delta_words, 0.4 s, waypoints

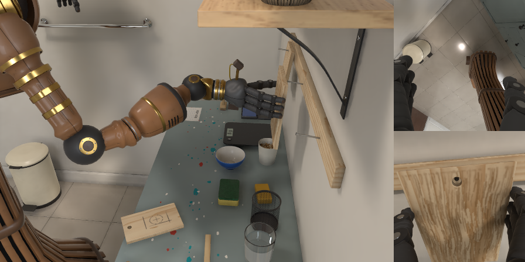R 211 430 863, 99 7 -13, -13 0 -99, 126, tips 0 -77 144, 23 77 145, 0 77 145, -23 76 145. L -532 291 1467, 0 100 0, 61 0 -80, 126, tips 0 76 145, 23 -74 147, 0 -74 147, -23 -74 147. Camera 777, -2 53 85, 100 3 0

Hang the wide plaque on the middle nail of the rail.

R right 17 down 2 near 1 tipaway 0 close 5t500525507i500489504m500488504r500487505 L right 0
